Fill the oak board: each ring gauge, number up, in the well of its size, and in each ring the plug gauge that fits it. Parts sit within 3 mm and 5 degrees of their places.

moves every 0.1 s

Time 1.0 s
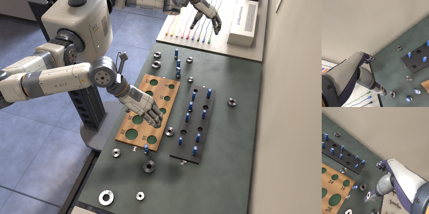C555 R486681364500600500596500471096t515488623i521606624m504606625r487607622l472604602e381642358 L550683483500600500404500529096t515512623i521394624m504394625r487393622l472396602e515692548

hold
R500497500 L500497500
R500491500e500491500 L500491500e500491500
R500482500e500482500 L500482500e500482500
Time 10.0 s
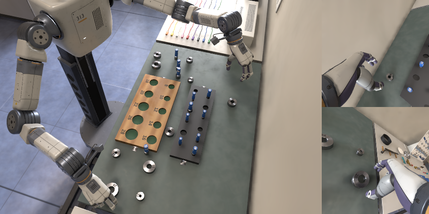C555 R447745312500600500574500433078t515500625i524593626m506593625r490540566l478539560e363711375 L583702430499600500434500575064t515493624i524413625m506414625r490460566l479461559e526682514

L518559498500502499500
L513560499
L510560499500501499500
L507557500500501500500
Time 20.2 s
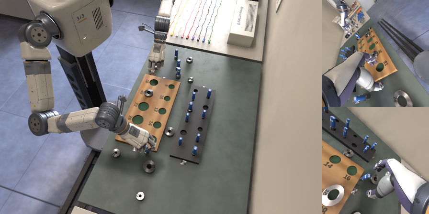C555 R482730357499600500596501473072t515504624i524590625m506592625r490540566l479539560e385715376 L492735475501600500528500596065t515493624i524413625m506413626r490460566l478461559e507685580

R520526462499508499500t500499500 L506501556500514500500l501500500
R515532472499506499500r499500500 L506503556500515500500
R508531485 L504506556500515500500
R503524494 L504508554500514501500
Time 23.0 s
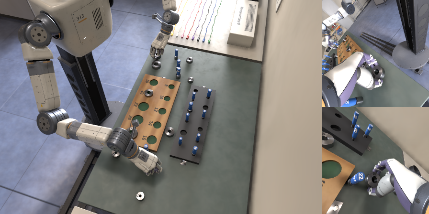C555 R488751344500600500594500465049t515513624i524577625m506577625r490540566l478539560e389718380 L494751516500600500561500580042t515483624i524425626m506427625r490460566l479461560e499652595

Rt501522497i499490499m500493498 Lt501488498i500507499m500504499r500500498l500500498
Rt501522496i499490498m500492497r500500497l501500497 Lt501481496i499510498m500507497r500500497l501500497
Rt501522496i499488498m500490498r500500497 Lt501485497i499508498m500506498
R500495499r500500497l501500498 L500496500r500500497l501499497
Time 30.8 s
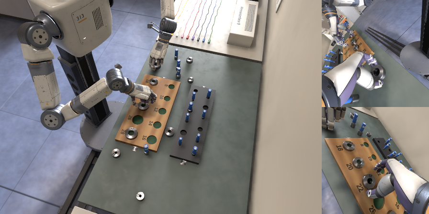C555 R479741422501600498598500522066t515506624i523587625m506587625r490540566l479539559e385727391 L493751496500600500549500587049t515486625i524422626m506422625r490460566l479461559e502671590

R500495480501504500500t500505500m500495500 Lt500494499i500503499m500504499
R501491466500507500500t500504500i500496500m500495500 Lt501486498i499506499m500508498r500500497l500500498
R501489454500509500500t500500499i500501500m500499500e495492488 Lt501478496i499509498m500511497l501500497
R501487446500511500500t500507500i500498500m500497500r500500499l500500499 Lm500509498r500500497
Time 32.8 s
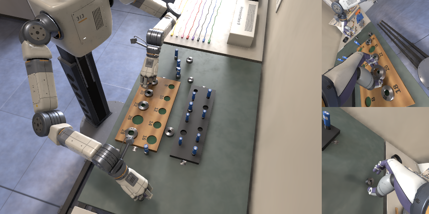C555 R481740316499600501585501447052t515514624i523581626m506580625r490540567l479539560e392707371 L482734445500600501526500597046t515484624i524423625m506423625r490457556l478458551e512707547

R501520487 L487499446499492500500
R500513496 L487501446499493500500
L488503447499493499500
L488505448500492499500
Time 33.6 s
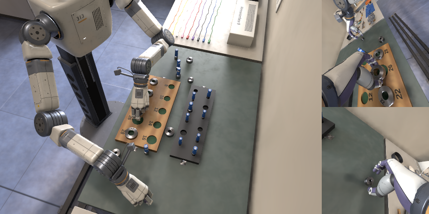C555 R481744313500600500584501446052t515514624i523581626m506580625r490540567l479539560e393708371 L473740404499600501506499600046t515484624i524423625m506423625r490457556l478458551e502716504

L497515487
L500511498
hold
hold
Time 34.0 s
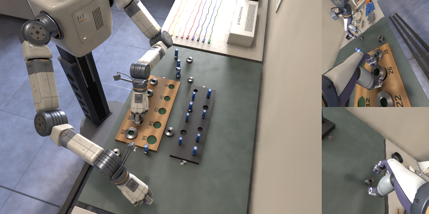C555 R481744314500600500584500447052t515514624i523581626m506580625r490540567l479539560e393708371 L473744403500600500506500600046t515484624i524423625m506423625r490457556l478458551e500717502

L500500500
L500500500500499499500
hold
L499499500500500500500
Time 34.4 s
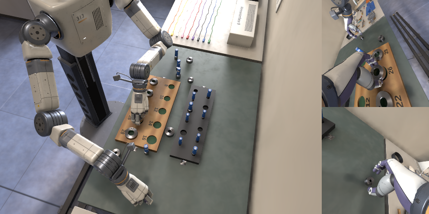C555 R481744314500600500584500447052t515514624i523581626m506580625r490540567l479539560e393708371 L473744402500600500505500600046t515484624i524423625m506423625r490457556l478458551e500717502

R500502500 L499500500503500500500
R500508500 L500502500509500500500
R499513500t500502500i500499500m500499500r500500499 L500504499511500500500
R499515500t500509499i500496499m500496499r500500498l500500499 L500505499
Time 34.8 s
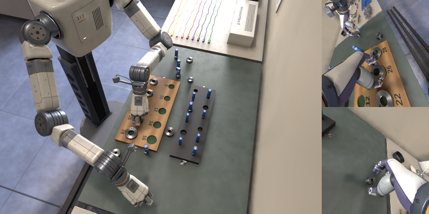C555 R481748314500600500585501447051t515514624i523580626m506580625r490540566l479539560e393709372 L473745403500599511505489599046t515484624i524423625m506423625r490457556l478458551e500716498

R500512500t500505500i500495500m500495500r500500499l501500500 L499504498
R500509501t500504500i500495500m500495500 L500502497
R500506501t500503500i500495500m500496500r500500501 L500500496
Rt500503500i500495500m500495500 L500500498497500500500
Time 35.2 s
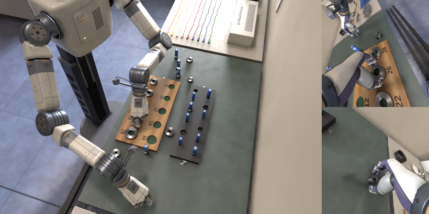C555 R481751314500600500585500447039t515520624i523574625m506574625r490540566l479539560e393710373 L473746402500599511505489599046t515484624i524423625m506423625r490457556l478458551e499715496

Rt500503500i500495500m500495500 L500502501494500500500
Rt500503500i500495500m500496500 L500503504491500500500
Rt500503500i500495500m500495500 L500503505491500500500
Rt500503500i500495500m501495500
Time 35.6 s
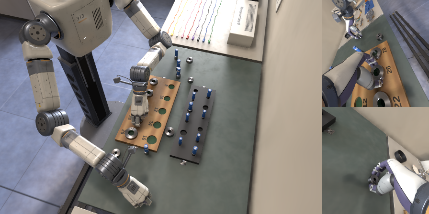C555 R481751314500600500585500447029t515524624i523567625m506568625r490540566l479539560e393710373 L473748402500600500505500600045t516484624i524423625m506424625r490457556l478458551e499718502

Rt500503500i500495500m501495500
Rt500498500i500494500m501500500
Rt500504499i500498499m500498499
Rt501513497i500496498m499495498r500500498l500500498 L500500500t501483497i499508499m500508498
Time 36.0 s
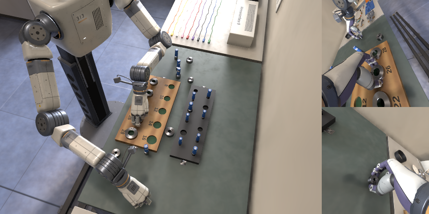C555 R481751314500600500584500447028t515523624i524564626m507566625r490540566l479539560e393710373 L473748402500600500505500600045t516484624i524423625m506424625r490457556l478458551e499719503

Rt502520495i499494497m499492497r500500497l500500497 L500501500t500494499i500503499m500503499
R500498500t501515497i499494499m499494498 Lt500501500i500499500m500499500
R500490500m500493498r500500497l501500497 L500501500t500503500i500497500m500497500
R501480502i499492498r500500497 Lt500505500i500495500m500495500
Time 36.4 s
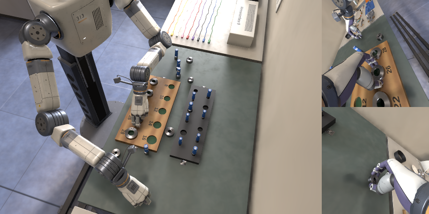C555 R481749314500600500584500446025t515526624i524565626m506566625r490540562l479539556e393709373 L473748402500600500505500600050t516486624i524421625m506422625r490457556l478458551e499719503

R503470514500498500500m500492497l501500498 Lt500512500i500487500m500486500r500501502l500501501
R507465528500495500500t501515496r500500497l500500498 L500500501t500513500i500490500m500485500r500502506l500502505
R510468541500492500500t501518495i499491497m500491496l500500498 L500492501t500512500m500486500r500502504l500501504
R512474550500490500500t502519494r500501497l500500498 L501482503t500503500r500502506l500501503
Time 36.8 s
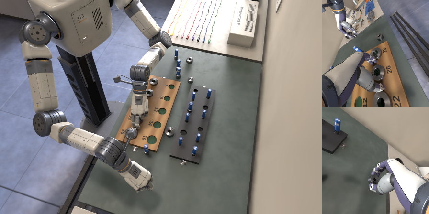C555 R484736326500600500588500453024t515525624i524564625m506565625r490540559l479539553e391709372 L473746403500600500505500600077t515500624i524410625m506406625r490459560l478460555e499719503

R512481555500489500500l500501498 L508472512500497500500t500498500m500501500r500501505l501502503
R513484557501488500500 L517469526500494500500t500494500i500506500m500505500r500501505l501501504
R513488558501488500500i498491497r499501499 L525473538500491501500t500494500m500512500
R514490559501489500500 L530479544500489501500t500494500m500505500r500500501
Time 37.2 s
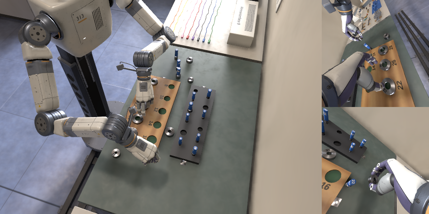C555 R488731349500600500595500468024t515526624i524564625m507566625r490541557l479540552e391712375 L480734414500600499496501600065t516494624i524415625m506413625r490460566l479461559e504716509

R514492558500489500500r500501499l500501499 L532486547500489500500t499495500m500505500
R514494558501488500500 L532489548501489500500t500497500i499503500m500501500
R513496558501488500500 L532491549501488500500t500491500i499505500m500505500r500500498l500500499
R513497558501489501500r499501499 L532493549501488500500t500498500i500501500m500501500r500499500l500500501e509488553
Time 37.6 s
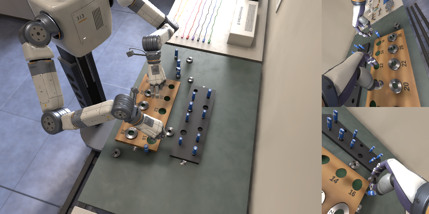C555 R494728373500600500599500483024t515526624i524565625m507566625r490542556l478541551e395715379 L493730433500600499479501598054t515487624i523419625m506417625r490460565l479461559e509714529

R513499557500489501500 L533495549500488500500i500498500m500501500r500500501e507485555
R514500557500488500500 L533496549500488500500t500503500r500500501
R514502558500488500500 L533498549501488500500
R513503557500489500500 L532498548501489500500t500501500
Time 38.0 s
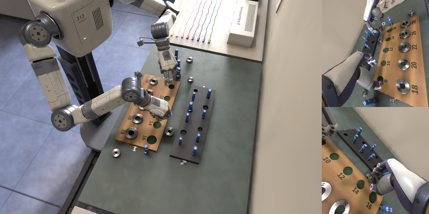C555 R499729396500600499600500500024t515526624i524565625m507566625r489542556l478541551e402718384 L506729454500600499463501593058t515489624i523417625m506416625r490460566l478461560e510708552

R513506557501489500500 L532500548501488500500
R513508557501489500500 L533501549500488500500
R513511556500489500500 L532503549500488500500
R513514556500489500500e517503517 L533504549500488500500
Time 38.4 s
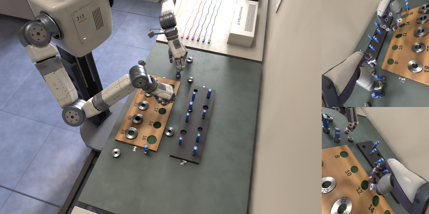C555 R505733420500600500599500515024t515526624i524565625m507566625r489542556l478541551e410721392 L519729474500600499448501585058t515489624i523417625m506416625r490460566l478461560e506694575

R511518550501490500500e513499510 L532506548500489500500
R509522541501492500500e509501509 L532508548500489500500
R506523526500495499500 L531511547500488500500
R503521512500497499500 L531514546500488500500
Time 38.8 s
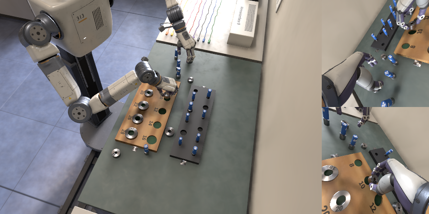C555 R508741434500600500597500525024t516526624i524565625m507566625r489542556l478541551e414722397 L532733493500600499435501576058t515489624i523417625m506416625r490460566l478461560e502670591

R501513504 L528519542501490500500
R500506500 L524523535501492500500
L515524523500494500500
L507521511
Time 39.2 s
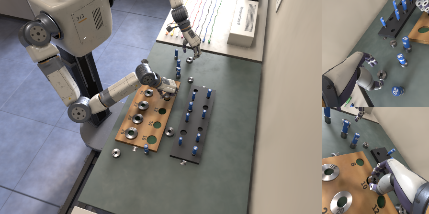C555 R508744435500600500597500526024t516526624i524565625m507566625r489542556l478541551e413723397 L540741505500600500428500569058t515489624i523417625m506416625r490460566l478461560e501655593

L502514504
hold
hold
hold
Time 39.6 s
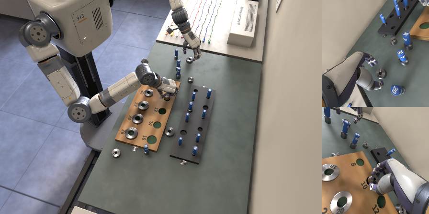C555 R508744435500600500597500526024t516526624i524565625m507566625r489542556l478541551e413723397 L541744506500600500427500568058t515489624i523417625m506416625r490460566l478461560e501657593

R500502500498500507500 L500506499
R500504501496500513500 L500512499t500499500
R501504502497500511500 L500515500t500494500i500503500m500503500r500500499l500500499
R501504501 L501514501t500495500i500505500m500505500r499500500
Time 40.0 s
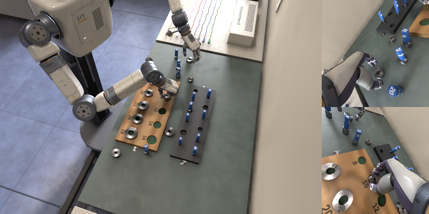C555 R508746435488599497596513526024t516526624i524565625m507566625r489542556l478541551e419721398 L541749506500600500427500568053t515486624i523418625m506418625r490460566l478461559e501662593

R503502500 L500510500t500495500i500505500m500505500r499500500
R504501501 L499506499t500496500i500505500m500505500r500500501l501500500
R503500501501500498500 L500503500t500496500i500505500m500505500
R500502500501500495500 Li500505500m500505500
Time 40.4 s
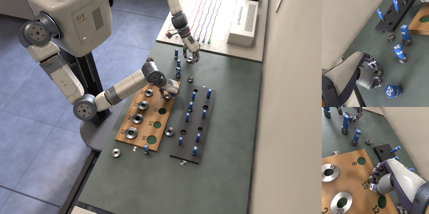C555 R509746435489599497596511526024t515526624i524564625m507566625r489542556l478541551e419721399 L541751506500600500427500568042t515482624i523425625m506425625r490460566l479461559e500665593

R497503499502500491500 Lt500497500i500505500m500505500
R495503499503500489500 Lt500496500i500504500m500505500
R496503499 Li500504500m500505500
R498501499501500497500 Lt500496500i500505500m500505500
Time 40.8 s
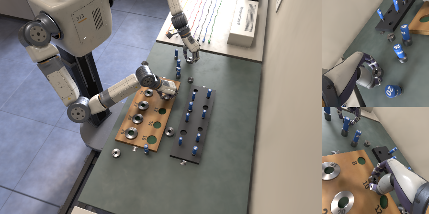C555 R508747435500600500597500526024t516526624i524564625m507566625r489542556l478541551e412724398 L541751506500600500427500568035t515479624i523429625m506429625r490460566l479461559e500665593

Lt500501500i500502500m501500500
Lt500493499i500502500m500503499r500500499
Lt501484497i499505499m500506498r500500497l500500498
R500501500t500509498i499495499m500495499 Lt501478495i499508498m499509497
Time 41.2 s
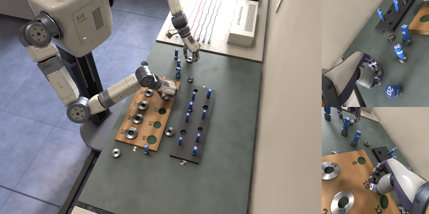C555 R508747435501600500597499526024t516526624i524565625m507566625r489542556l478541551e412724398 L541751506500600500427500568032t515477624i524430626m506430625r490460565l479461558e500665593

R500502500t500499500i500499500m500499500 Lt501480495i499509498r500500497l501500497
Rt500498500i500502500m500502500 Lt501480494i499511497m500511496r500500497
Rt500496500i500504500m500504500 Lr500500497l501499497
Rt500490500i500512500m500511500r500499502l500499502 L500494499t502480495r500500497
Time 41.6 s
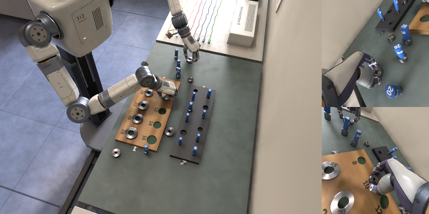C555 R508748435501600500597499526031t515523624i524568625m507569625r489542556l478541551e412724398 L541751506500600500427500568031t515476624i524431625m506431625r490460561l479460555e500665593

Rt500487500i500514500m500512500r501497503l501497503 L499484499r500500497l500500498
R499495500t500487500m500510500r500499506l501498505 L497472493500501500500l500500498
R499485500t500496501m499506500r500499504 L493463482500503500500r500499497l500500498
R493477491500502500500t500502500i499500500m500501500r500500503 L487461469500506500500
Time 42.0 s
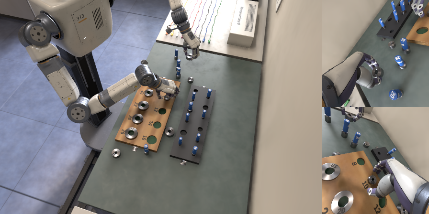C555 R507744435501600501597499526055t515511624i524581625m506581625r490540562l479539556e412724398 L539740501500600500429500570031t515477624i524431625m506431625r490460558l479460552e501660593

R482476476500506500500t500504500i500499500m500499500r500500502l500500502 L483466459500508500500
R472480462500509500500t500499500i500503500m500502500r500500502 L480473453500509500500r499499499l500499499e507559482
R467486456500510501500m500503500r500500502l500500502 L479478449500510500500e512564469
R465491453500511501500r500500502 L478482447500510500500
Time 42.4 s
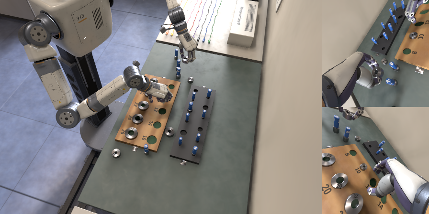C555 R496737419501600500599499513056t515511624i524583625m506583625r490540564l478539558e404722390 L531729482500600499439501579031t515477624i524431625m506431625r490459557l479459551e503680586

R464494453500511501500r500500502l501500502 L478487446500510500500t503479495r500499499l500499499
R464495453500511500500 L478489446500510500500
R464497453500511500500r500500501l500500501 L477491445500511500500
R464498452500511501500 L477493446500511500500
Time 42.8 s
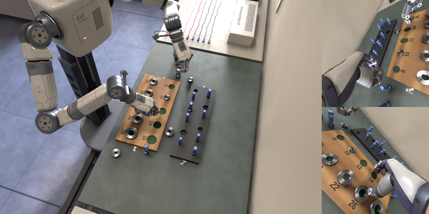C555 R483735402501600500600499499057t515511624i524583625m506583625r490540566l479539560e386721382 L523725463500600500449500586031t516477625i524431625m506431625r490458556l478458551e510699564

R464499453500510501500 L478496446500510500500
R464501453500511500500 L478498446500510500500
R464503453500511500500 L477500445500510500500
R464504453500511501500 L477502446500510500500
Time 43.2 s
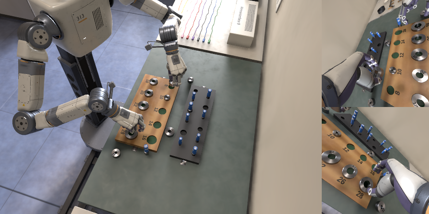C555 R467735381501600500598500482058t515511624i524583625m506583625r490540566l478539560e367715377 L513725438500600500464500593031t516477625i524431625m506431625r490458556l478458551e514707540

R464506453500511501500 L477504446500510500500
R466509455500510500500 L478506446499510500500
R468513459499509500500 L478509446499510500500
R476515469499507500500 L478513448499510500500
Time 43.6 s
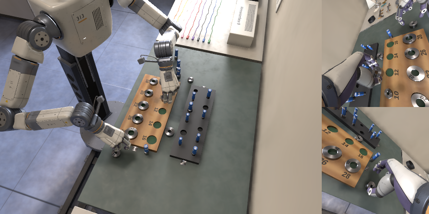C555 R455739365500600500596500470058t515511624i524583625m506583625r490540566l478539560e351708376 L505727418500600500476500597031t516476625i524431625m506431625r490458556l478458551e512709518

R486518482500505500500 L478517448499510500500
R495515493 L481522454499509500500
L484528461499507500500
L489528473499505500500
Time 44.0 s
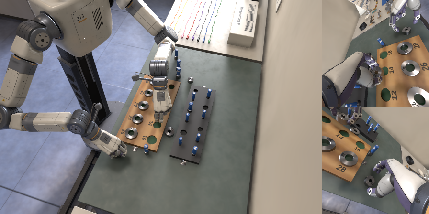C555 R451744360500600500594500466058t515511624i524583625m506583625r490540566l478539560e347707377 L497738397500600500490500599030t516476625i524431625m506431625r490458556l478458551e507711501

L494525486
L499518497
hold
L501502501
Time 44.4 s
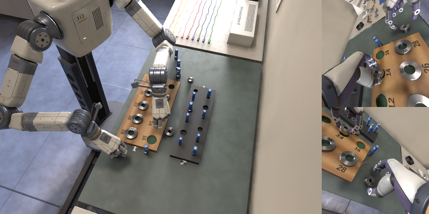C555 R451744360500600500594500466058t515511624i524583625m506583625r490540566l478539560e347707377 L496744395500600500491500600030t516476625i524431625m506431625r490458556l478458551e504713500

hold
hold
R499506500 L501502499507500501500
R499512500t500501500 L501504498513500502500
R499516499t500506500i500497500m500497500l501500499 L500505498511500502500
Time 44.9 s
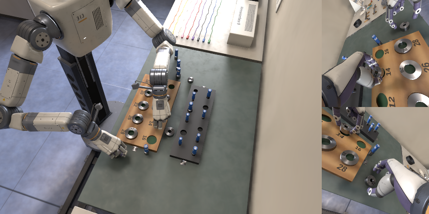C555 R451746360500600500594500466058t515511624i524583625m506583625r490540566l478539560e347708378 L496745395498600508491492599030t516476625i524431625m506431625r490458556l478458551e504711496

R499514499t500505500i500495500m500495500l501500500 L500505499
R499511500t500505500i500495500m500495500 L500503498
R500507501t500504500i500495500m500495500 L500501496
Rt500504500i500495500m500495500 L500501497498500500500
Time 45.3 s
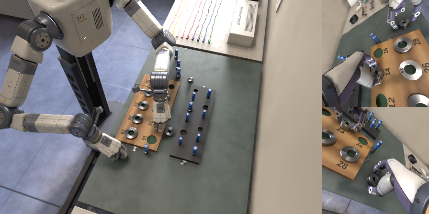C555 R451751360500600500594500466046t515517624i524578625m506578625r490540566l479539560e346709379 L496746394497599512491487599030t516476625i524431625m506431625r490458556l478458551e503710493

Rt500504500i500495500m500495500 L500502499495500499500
R500501500t500504500i500495500m500495500 L500503502491500499500
Rt500504500i500495500m500495500 L500504504489500499500t502478494m500508498r500499500
Rt499504500i500495500m500495500 L500503504492500499500
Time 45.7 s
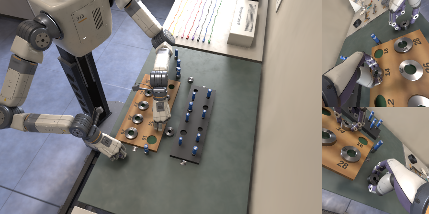C555 R451751360500600500594500466036t516521624i524572625m506572625r490540566l479539560e346709379 L496747395498600504491496600030t516477625i524432625m506432625r490458556l478458551e503713499

Rt499504500i500495500m499500500
Rt500504499i500499499m500498499 L499499500499500500500
Rt501512497i499496499m500495498r500500498l500501498 Lm499510497
Rt502517495i499493498m500491497r500500497l500500497 L500500500
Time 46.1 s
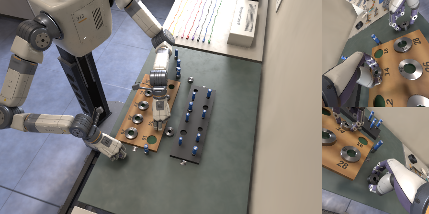C555 R451751360500600500594500466033t515523624i524570625m506571625r490540566l479539559e346709379 L496748395499600499491501600030t516477625i524431625m506431626r490457556l478458551e503714501

Rt501513497i499494499m500493498l501500497 Lt501489498i499505499m500505499
Rt501513497i499492498m500492498r500500497l501500497 L500501500t501500500i501500500m501500500
Rr500500497 Lt500502500i500498500m501498500
Rl500500498 L500502500t500504500i500496500m500496500
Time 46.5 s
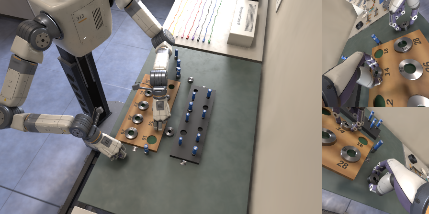C555 R451751360500600500594500466031t516524624i524570625m506570625r490540562l479539555e346709379 L496748395499600499491501600033t516478625i525430625m506430626r490457556l478458551e503714501

R500494500t501514497r500500497l500500498 Lt500510500i499490500m500489500r500501502l500501501
R501486500t501515497l500500498 Lt499514499i500488500m500485499r500502504l501502505
R507477506500498500500m500492498r500501497l500501498 L500496501t499514499i500492500m500486499r500501503l500501504e504496500
R517473518500495500500t501516496i499492498l500501498 L500487501t499510499i500497500m500490499r500501506l501502504
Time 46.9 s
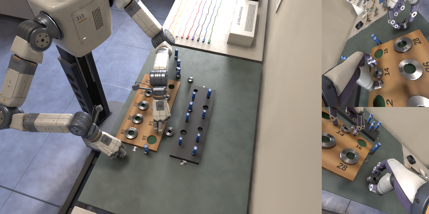C555 R452747360500600500594500467031t516524624i524570625m506570625r490540559l479540553e347708378 L496747395499600499491501600058t515490624i524418625m506416625r490459559l478460554e503714501

R527475529500493500500t501518495i499491498m500491497 L505477507500498500500t499502500m500499500l500501504
R534480536500491500500t501519495i499490498m499490496r500501499l500501499 L513473520500494500500t500497500m500504500r500501505l501501504
R536487539500490501500 L521474533500489500500t500493501i500502500r500500503l500500503
R538490541500490500500r499501499l500501499 L525480542500487500500m500505500
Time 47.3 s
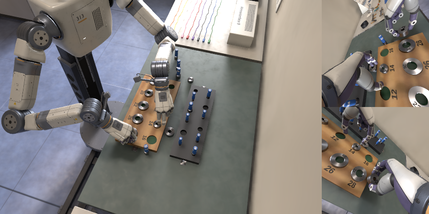C555 R462739372500600500597500477030t516524624i524569625m506570625r490541557l478541552e361713376 L499739400499600499486501599060t515492624i524418625m506415625r490460565l479461558e507712506

R539494542500490500500m500491497r499501499 L528486546501485501500t500496500i500502500m500501500
R538496542500490500500 L529490548501485500500t500491500i499505500m500504500r500500498l501499499
R538498541500489500500 L529493548501485500500t500497500i500502500m500502500r500501500l501500500
R538500541500489499500 L529496548501485500500t500501500i500499500m500501500r500500501
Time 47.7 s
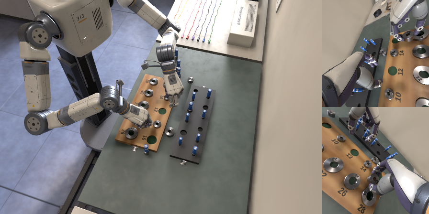C555 R480737391499600500600501493030t516524624i524569625m506569625r490542556l478541551e380718379 L512733421499600499463501593046t515483624i524422625m506420625r490460565l479461559e511712523

R538501541500489499500 L530498548501484500500l500500501
R538503541500490500500 L529499548500484500500
R536506539500491500500 L529501548500484500500e501491545
R533508536500491500500 L530503548501484500500
